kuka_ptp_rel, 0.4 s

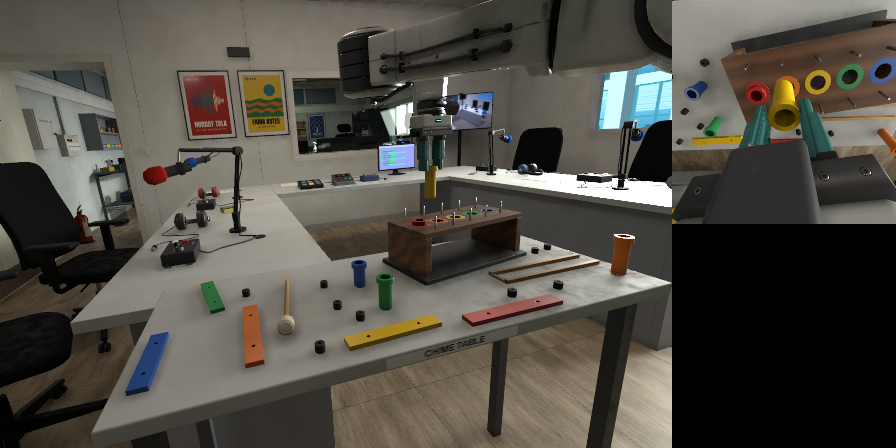R joints -11 92 85 77 -91 -96 -53, 810 -276 262, 0 0 -100, -21 -98 0, 35. Torso joints 433. Base. Camera 297 429 340, 77 -59 -25, -62 -78 -6

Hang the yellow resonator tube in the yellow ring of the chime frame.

PTP_REL {A1 5.43, A2 -2.39, A3 2.06, A4 1.31, A5 1.82, A6 2.55, A7 -6.56}
GRIP(0.2)
